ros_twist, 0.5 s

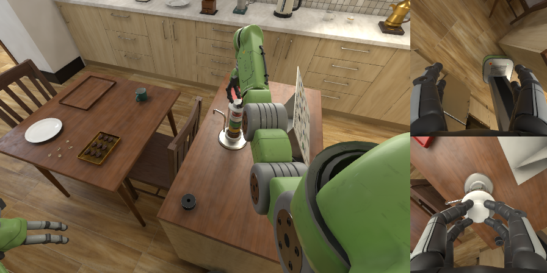R 610 -466 246, -1 0 -100, -98 -18 1, 17, tips 20 -16 146, 18 17 146, -18 18 146, -18 -19 146. L 416 307 202, 0 0 -100, 0 -100 0, 126, tips 18 74 147, 18 -74 147, -18 -74 147, -18 74 147. Base. Head -28 50. Camera 102 -38 794, 57 -30 -77, -47 -88 0

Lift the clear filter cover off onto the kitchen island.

right_twist: {linear: {x: 0.000, y: 0.000, z: 0.011}, angular: {x: 0.01, y: 0.00, z: 0.01}}
right_gripper: {position: 0.002}
right_thumb: {thumb_x: -0.002, thumb_y: -0.001, thumb_z: 0.001}
right_index: {index_x: 0.001, index_y: 0.000, index_z: -0.002}
right_middle: {middle_x: 0.002, middle_y: 0.000, middle_z: 0.000}
right_ring: {ring_x: 0.002, ring_y: 0.000, ring_z: 0.000}
left_twist: {linear: {x: 0.000, y: 0.000, z: 0.000}, angular: {x: 0.00, y: 0.00, z: 0.00}}
left_gripper: {position: 0.126}
left_thumb: {thumb_x: 0.000, thumb_y: 0.000, thumb_z: 0.000}
left_index: {index_x: 0.000, index_y: 0.000, index_z: 0.000}
left_middle: {middle_x: 0.000, middle_y: 0.000, middle_z: 0.000}
left_ring: {ring_x: 0.000, ring_y: 0.000, ring_z: 0.000}
cmd_vel: {linear: {x: 0.000, y: 0.000}, angular: {z: 0.000}}
head: {pan: 0.00, tilt: 0.00}
